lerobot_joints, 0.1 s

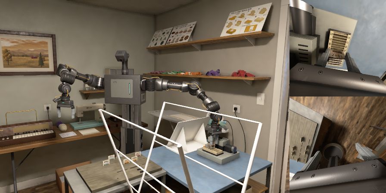R joints 113 27 -118 88 -73 21 150, 580 -255 1146, 0 0 -100, 0 -100 0, 110. L joints 76 92 -122 60 -46 25 -62, 205 808 926, 6 -4 -100, 78 -62 7, 49. Torso joints 872. Base. Camera 1836 760 1502, -94 -30 -14, -30 95 0
{"right_j1.pos": 112.7, "right_j2.pos": 26.9, "right_j3.pos": -118.1, "right_j4.pos": 88.4, "right_j5.pos": -73.2, "right_j6.pos": 20.6, "right_j7.pos": 149.6, "right_grip.pos": 100, "left_j1.pos": 76.4, "left_j2.pos": 92.3, "left_j3.pos": -122.4, "left_j4.pos": 60.1, "left_j5.pos": -45.7, "left_j6.pos": 24.9, "left_j7.pos": -61.6, "left_grip.pos": 45, "t1.pos": 872.1, "forward.pos": 0.0, "left.pos": 0.0, "turn_left.pos": 0.0}

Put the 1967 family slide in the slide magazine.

{"right_j1.pos": 112.7, "right_j2.pos": 26.8, "right_j3.pos": -118.1, "right_j4.pos": 88.4, "right_j5.pos": -73.2, "right_j6.pos": 20.6, "right_j7.pos": 149.6, "right_grip.pos": 100, "left_j1.pos": 75.7, "left_j2.pos": 91.6, "left_j3.pos": -123.4, "left_j4.pos": 59.5, "left_j5.pos": -44.2, "left_j6.pos": 26.2, "left_j7.pos": -60.8, "left_grip.pos": 41, "t1.pos": 872.2, "forward.pos": 0.0, "left.pos": 0.0, "turn_left.pos": 0.0}
